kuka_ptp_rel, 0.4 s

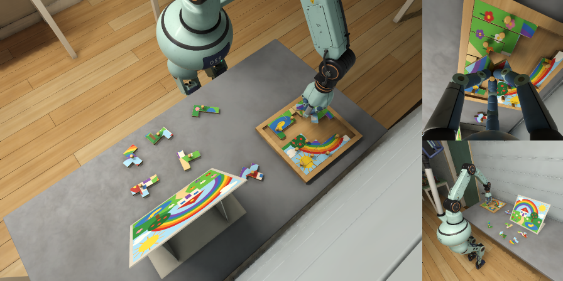R joints -8 35 98 -2 38 23, 493 69 84, 0 0 -100, 97 -24 0, 8, tips 0 -12 146, 10 5 147, -11 6 146. Torso joints 255. Base. Camera 679 -517 932, -34 25 -91, 63 78 -2

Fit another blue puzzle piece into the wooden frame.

PTP_REL {A1 -2.22, A2 6.88, A3 -14.94, A4 -0.58, A5 8.15, A6 -13.53}
GRIP(0.0)
